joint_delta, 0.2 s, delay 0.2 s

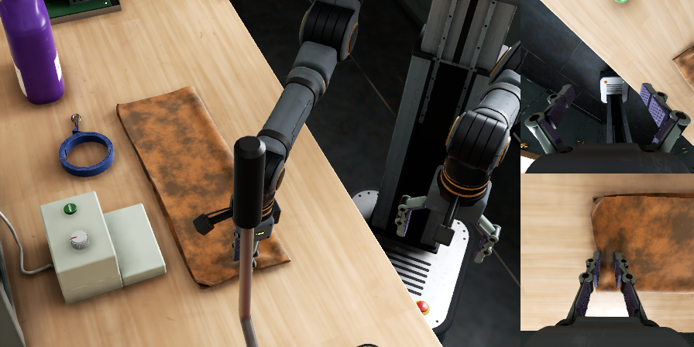R joints 42 -1 46 -5 -84 46, 634 -225 25, 7 -7 -99, -71 -71 0, 21. L joints 46 -18 69 -13 -116 7, 599 84 204, 0 0 -100, 0 -100 0, 106. Torso joints 883. Camera 1313 58 1103, -61 -23 -75, -39 92 3

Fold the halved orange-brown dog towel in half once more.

R503500490500506500494 L501500498501501500500
